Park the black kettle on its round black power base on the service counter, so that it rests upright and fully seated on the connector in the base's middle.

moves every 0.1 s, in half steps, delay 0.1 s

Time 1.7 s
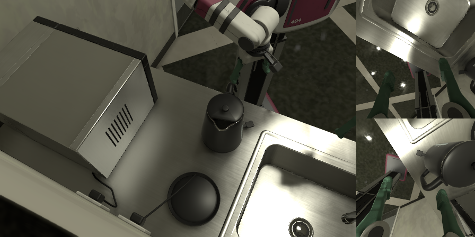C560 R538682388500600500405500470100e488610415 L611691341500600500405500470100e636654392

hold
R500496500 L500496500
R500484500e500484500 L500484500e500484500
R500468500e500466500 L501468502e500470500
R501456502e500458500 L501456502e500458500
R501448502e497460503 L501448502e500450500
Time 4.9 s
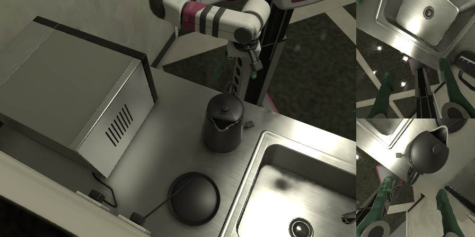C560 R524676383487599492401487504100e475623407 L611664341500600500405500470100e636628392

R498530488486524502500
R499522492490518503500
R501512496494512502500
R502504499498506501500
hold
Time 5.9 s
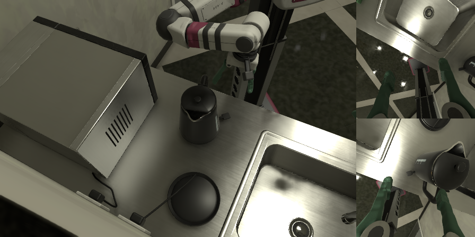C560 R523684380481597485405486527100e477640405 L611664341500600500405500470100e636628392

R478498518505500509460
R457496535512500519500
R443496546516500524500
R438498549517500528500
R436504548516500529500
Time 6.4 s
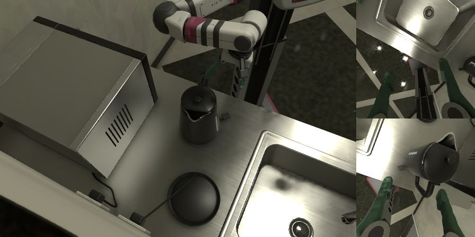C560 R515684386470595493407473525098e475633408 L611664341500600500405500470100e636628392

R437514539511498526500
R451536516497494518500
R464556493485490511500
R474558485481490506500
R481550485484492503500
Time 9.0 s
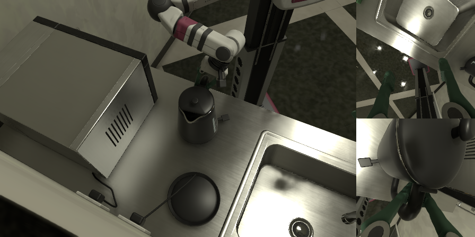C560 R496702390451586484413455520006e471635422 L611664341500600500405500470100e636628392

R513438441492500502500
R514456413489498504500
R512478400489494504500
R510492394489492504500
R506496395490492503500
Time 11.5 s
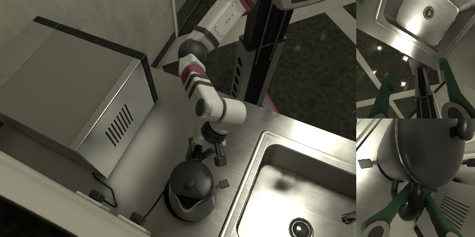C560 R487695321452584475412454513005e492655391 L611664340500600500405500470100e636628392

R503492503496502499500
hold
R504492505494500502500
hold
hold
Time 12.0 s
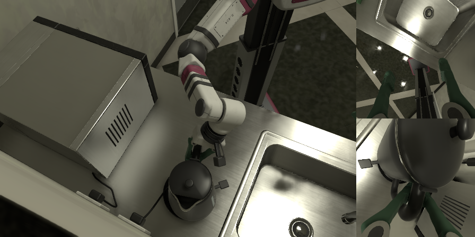C560 R487695321452584475412454514005e492655392 L611664340500600500405500470100e636628392

hold
hold
R503490503
R504488505
hold
hold
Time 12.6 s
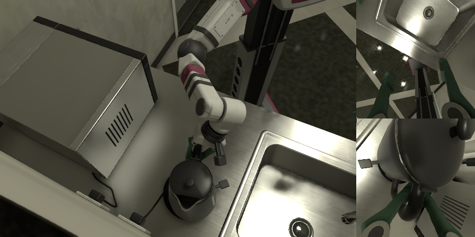C560 R487695321452584474412454514005e492655392 L611664340500600500405500470100e636628392

hold
R502494506
R500494506
R496494508
R497496509
R497496509
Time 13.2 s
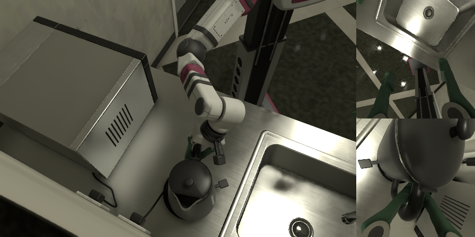C560 R487695322452584474412454514005e491655392 L611664340500600500405500470100e636628392

R497496509
hold
hold
hold
hold
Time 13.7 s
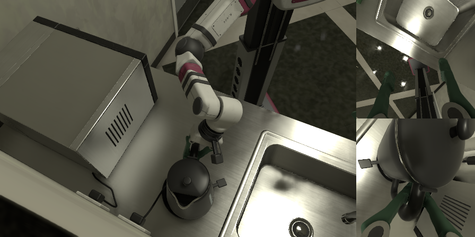C560 R485696323452584474412454514005e490655394 L611664340500600500405500470100e636628392

hold
R502494506
R502498508494500500500
R503502510492500501500
R502504512494502500500
R502504512494502500500
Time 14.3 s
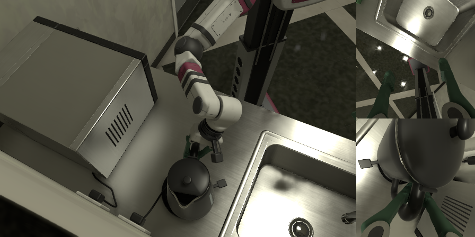C560 R486697323452583472412455515005e489655395 L611664340500600500405500470100e636628392

R501504510494500500500
R501504510494500500500
R501502508
hold
R502498506498500501500
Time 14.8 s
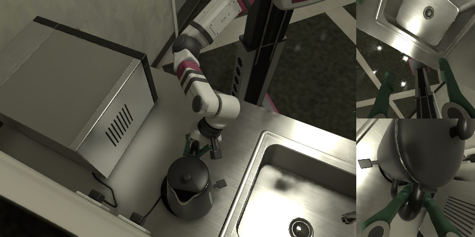C560 R485700325453582468412456517005e488656398 L611664340500600500405500470100e636628392

hold
hold
R503496503501504502500
R504496507501508502500
R504496507499510503500
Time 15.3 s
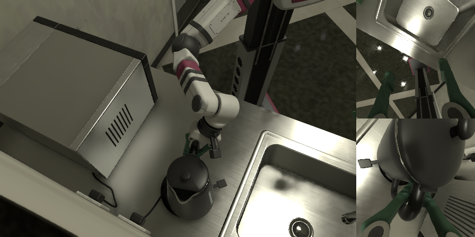C560 R485700325453582468412457518005e488656398 L611664340500600500405500470100e636628392

R506496506499510503500
R507496508499510503500
R507498508498510501500
R505498509498510501500
R505498509500508500500
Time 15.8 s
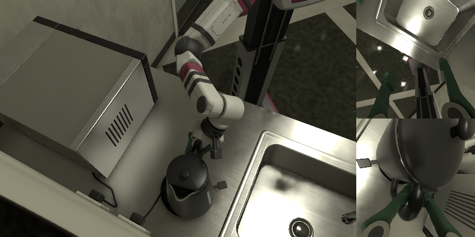C560 R487700327450582473414456527005e490658397 L611664340500600500405500470100e636628392

hold
hold
hold
R501496504498506501500
R503496503498510501500
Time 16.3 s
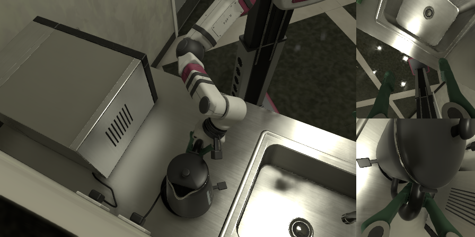C560 R487700327449582475415456529005e490659396 L611664340500600500405500470100e636628392

R503496503500512500500
R503496503499514498500
R503496503497514499500
R503496503498514501500
R501496504498512501500 L501498504
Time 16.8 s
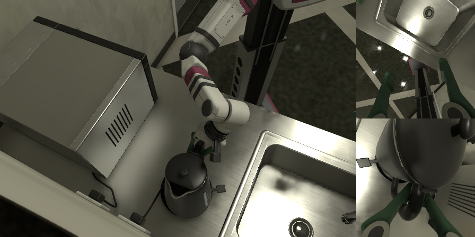C560 R488700327447582480419456538005e493660394 L611664340500600500405500470100e636628392

R501496502498510501500
hold
hold
hold
R499496504500502500500
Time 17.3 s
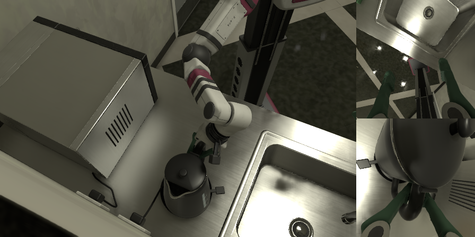C560 R488701327445582483421456543005e495660392 L611664340500600500405500470100e636628392

R499496504502504499500
R497496505504504499500
R499496504504502499500
R497496505504500499500
R498496507504500501500
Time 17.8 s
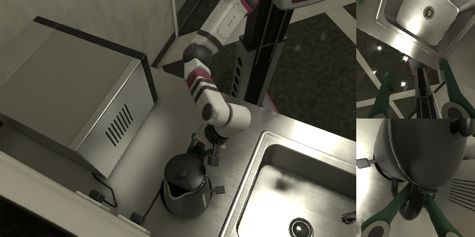C560 R487701327446583486421456542005e495659391 L611664340500600500405500470100e636628392

R498496507504502501500
R497498505504502499500
R499498504504502499500
R499498504
R499498503503500501500
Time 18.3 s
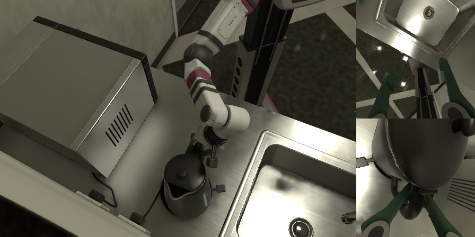C560 R487700327447584490421455540005e496659390 L611664340500600500405500470100e636628392

hold
R499498504
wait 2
R497496505497500499500
R496496501496500495500
R496494499494498494500
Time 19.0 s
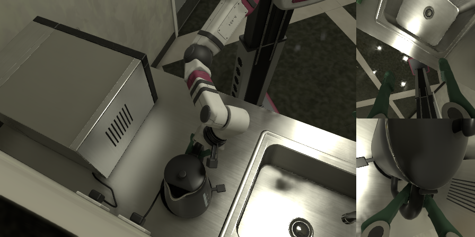C560 R487700327447584491420454540005e496658390 L611664340500600500405500470100e636628392

R497494499493498492500
R497492497493498490500
R497492497491498490500
R499492498491498492500
R500492500494498494500
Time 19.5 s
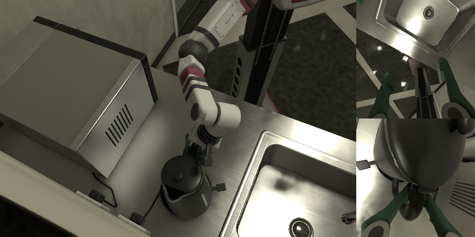C560 R485700326453587486416462539004e492656392 L611664340500600500405500470100e636628392

hold
R501494502
hold
hold
R502494499499500498500
R499494498503500497500
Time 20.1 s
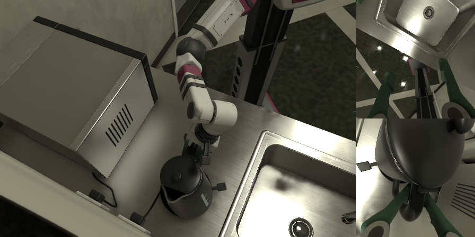C560 R485700326456588483415465539004e491655393 L611664340500600500405500470100e636628392

R499494498505500496500
R500496500503500497500
R497496505501496497500
R494496508501490497500
R491496511499486498500
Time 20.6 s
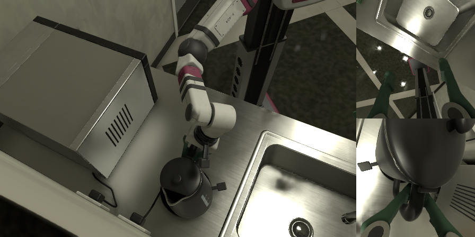C560 R484699325458590486413466536004e492654391 L611664340500600500405500470100e636628392

R490496514499484498500
R489496512500484500500
R489498512500486500500
R493498511500486500500
R494498508500488500500
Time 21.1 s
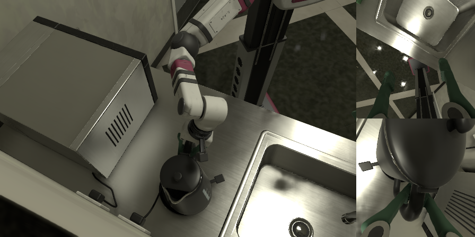C560 R482699327461590480409466524004e486652397 L611664340500600500405500470100e636628392

hold
hold
R499496503
hold
R499498504497500499500
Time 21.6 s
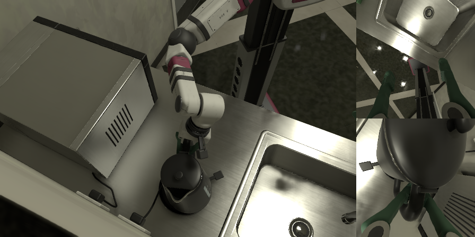C560 R481700328462590478408465517004e485651398 L611664340500600500405500470100e636628392

R499500509493500498500
R497504516489500497500
R500506519487502498500
R504506520488502502500
R507506515490502503500
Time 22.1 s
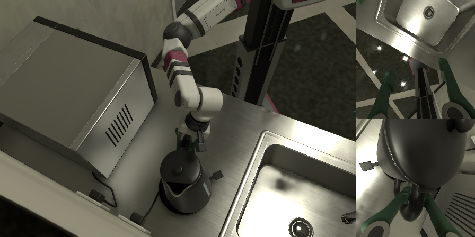C560 R480701331462587470408467521004e481649403 L611664341500600500405500470100e636628392

R506506511495502504500
R506504506497504503500
R503504503498508501500
R502504499500514500500
R502504499501518497500
